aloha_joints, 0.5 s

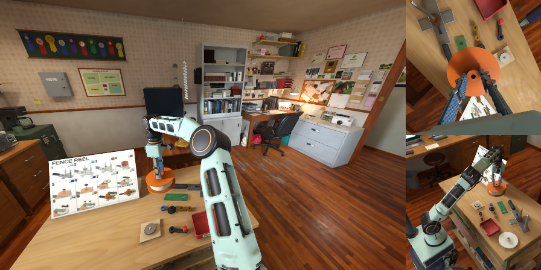R joints 17 48 49 62 -34 83 -40, 632 71 218, 0 0 -100, -91 42 0, 35. Torso joints 330. Camera 5 98 683, 84 -37 -39, -40 -92 0
[0.300, 0.830, 0.851, 1.088, -0.597, 1.456, -0.707, 0.26, 0.330]

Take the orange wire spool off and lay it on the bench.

[0.119, 0.897, 0.808, 1.065, -0.611, 1.400, -0.565, 0.16, 0.330]
